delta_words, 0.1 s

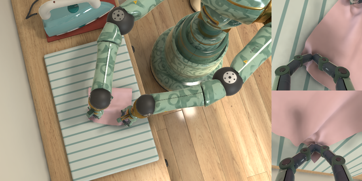R -147 927 55, -24 94 -24, 69 0 -72, 0, tips 0 -6 97, 0 -1 97. L -44 927 43, -46 87 -20, -42 -1 91, 0, tips 0 0 95, 0 -10 95. Camera 970, 0 99 16, 100 0 0

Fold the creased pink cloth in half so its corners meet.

R up 11 away 2 tipaway 0 open 1t500513494i500481488 L right 1 up 11 away 2t500495497i500506498
